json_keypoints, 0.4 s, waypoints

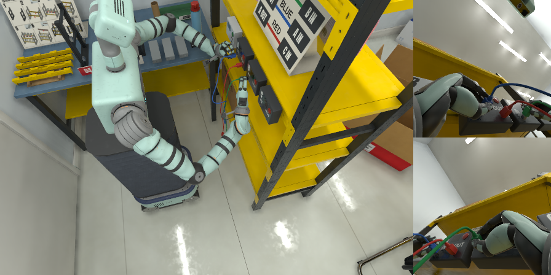R 513 -37 1063, 30 95 9, 6 -12 99, 8, tips 15 32 103, 16 52 105, 4 52 105. L 513 127 1065, 24 -97 7, 1 -7 -100, 9, tips 14 -31 104, 18 -52 105, 4 -52 105. Base. Camera 229 -717 1829, 8 50 -86, 97 -23 -5
{"right": {"points": [476.6, -150.6, 1052.3, 512.0, -35.1, 1049.6, 513.8, -38.4, 1077.1], "thumb": [15.3, 31.5, 103.2], "index": [15.7, 51.7, 105.1], "middle": [4.0, 52.1, 104.9]}, "left": {"points": [484.4, 243.4, 1057.2, 513.1, 126.1, 1050.7, 512.9, 128.0, 1079.4], "thumb": [14.1, -30.5, 103.6], "index": [17.6, -51.7, 105.3], "middle": [3.6, -52.1, 105.2]}, "base": [0.0, 0.0, 0.000]}

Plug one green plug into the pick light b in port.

{"right": {"points": [472.1, -151.6, 1052.4, 507.9, -36.6, 1053.4, 509.2, -38.9, 1073.3], "thumb": [14.7, 51.3, 94.3], "index": [17.1, 35.3, 97.9], "middle": [4.1, 46.6, 102.8]}, "left": {"points": [484.7, 242.9, 1058.0, 514.0, 126.1, 1055.5, 513.8, 127.3, 1075.5], "thumb": [16.2, -51.6, 94.6], "index": [17.0, -36.6, 99.2], "middle": [3.7, -45.1, 102.2]}, "base": [-0.1, 0.2, 0.000]}
